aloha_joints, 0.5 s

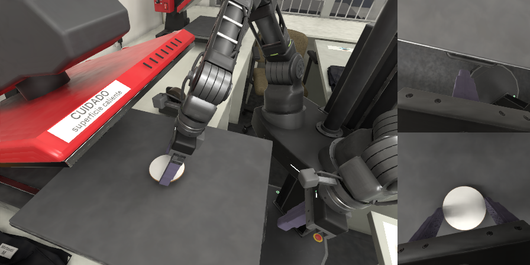R joints -17 33 15 97 -53 61 86, 563 -49 156, 32 -18 -93, -48 -88 1, 91. L joints -47 -17 -49 143 -30 38 -28, 373 198 119, 24 -24 -94, -71 -70 0, 0. Torso joints 583. Camera 668 317 599, -35 -67 -66, -90 44 3
[-0.822, -0.296, -0.850, 2.496, -0.517, 0.656, -0.484, 0.00, -0.303, 0.579, 0.255, 1.698, -0.917, 1.061, 1.501, 0.83, 0.583]

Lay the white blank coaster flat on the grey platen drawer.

[-0.823, -0.295, -0.852, 2.495, -0.514, 0.656, -0.487, 0.01, -0.306, 0.608, 0.234, 1.693, -0.930, 1.034, 1.540, 1.00, 0.583]
